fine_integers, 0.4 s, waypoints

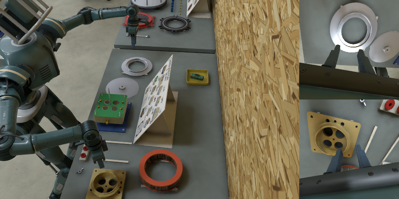R 455 -398 946, 6 4 -100, -45 89 0, 33. L 456 472 972, 0 -18 -98, 2 -98 18, 43. Base. Camera 769 -1126 2019, -10 72 -68, 99 12 -1
45461,-39788,94553,-7038,29880,321,3330,45629,47188,97230,29650,314,27,4338,0,0,0

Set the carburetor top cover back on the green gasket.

45835,-42765,92553,-3410,30436,181,3516,45663,47270,97298,29653,313,26,4338,15,-37,11
